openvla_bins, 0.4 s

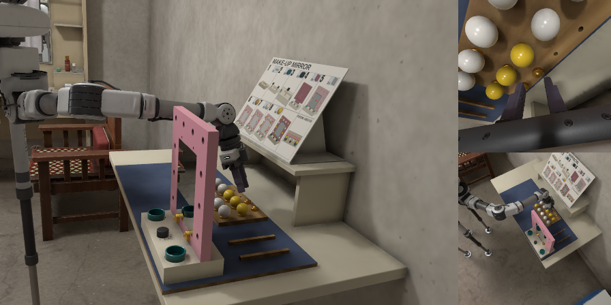R 41 101 1161, 28 95 16, 30 -25 92, 31. Base. Camera 501, 7 -96 -28

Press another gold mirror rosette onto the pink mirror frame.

139 152 136 128 128 128 72 128 128 128
